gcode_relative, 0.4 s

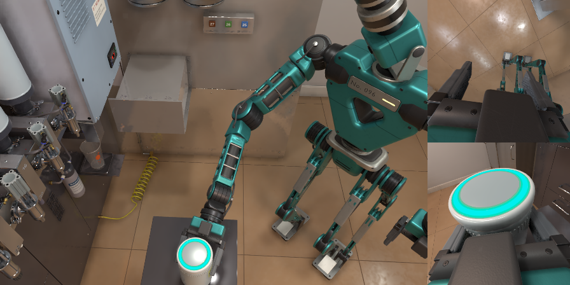R 730 -56 83, 84 44 -31, 47 -88 0, 94. L 394 314 265, 0 0 -100, 0 -100 0, 94. Camera 931 245 1009, -44 -49 -76, -74 67 0

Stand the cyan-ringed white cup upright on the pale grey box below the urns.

T1 G91 G1 X-0.1 Y0.1 Z1.2 A0.0 B0.0 C0.0 S75.0
